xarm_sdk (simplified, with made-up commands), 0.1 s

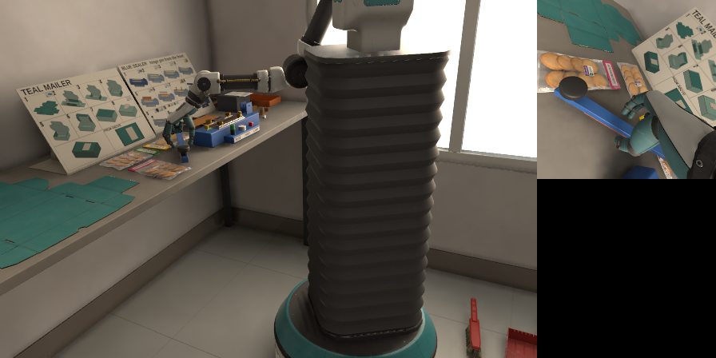R 547 -253 823, 0 0 -100, 99 12 0, 42, tips 15 18 124, 24 75 125, 6 75 125, -10 40 66, -21 39 59. Base. Camera 397 1229 1277, -9 -92 -38, -99 12 -5
arm.set_servo_cartesian([546.8, -252.7, 822.8, -179.8, -0.1, 97.0])
arm.set_gripper_position(374)
arm.move_thumb(14.5, 18.0, 124.2)
arm.move_index(23.6, 75.1, 125.1)
arm.move_middle(6.0, 75.4, 125.2)
arm.move_ring(-10.1, 40.2, 66.1)
arm.move_little(-21.1, 39.4, 59.1)
base.move(0.0, 0.0, 0.0)

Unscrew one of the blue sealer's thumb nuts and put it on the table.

arm.set_servo_cartesian([540.6, -257.3, 844.0, -179.8, -0.2, 91.5])
arm.set_gripper_position(307)
arm.move_thumb(15.5, 26.0, 123.2)
arm.move_index(23.6, 72.1, 125.1)
arm.move_middle(6.0, 72.4, 124.2)
arm.move_ring(-10.1, 40.2, 64.1)
arm.move_little(-21.5, 39.5, 58.3)
base.move(0.0, 0.1, 0.0)
